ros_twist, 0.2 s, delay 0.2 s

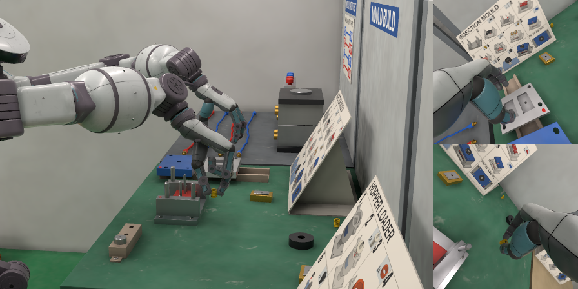R 767 -414 913, -5 -30 -95, 99 -16 0, 1, tips 21 43 153, 24 74 155, 9 55 79. L 844 27 930, 1 0 -100, -97 26 -1, 67, tips 21 -14 153, 33 -102 154, 9 -102 154. Camera 598 -1798 1381, 12 96 -25, 99 -13 -1

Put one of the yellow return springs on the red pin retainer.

right_twist: {linear: {x: -0.114, y: 0.177, z: 0.062}, angular: {x: 0.00, y: 0.01, z: -0.20}}
right_gripper: {position: 0.000}
right_thumb: {thumb_x: 0.000, thumb_y: 0.000, thumb_z: 0.000}
right_index: {index_x: 0.000, index_y: 0.000, index_z: 0.000}
right_middle: {middle_x: 0.000, middle_y: 0.000, middle_z: 0.000}
left_twist: {linear: {x: 0.000, y: 0.000, z: 0.000}, angular: {x: 0.00, y: 0.00, z: 0.00}}
left_gripper: {position: 0.067}
left_thumb: {thumb_x: 0.000, thumb_y: 0.000, thumb_z: 0.000}
left_index: {index_x: 0.000, index_y: 0.000, index_z: 0.000}
left_middle: {middle_x: 0.000, middle_y: 0.000, middle_z: 0.000}
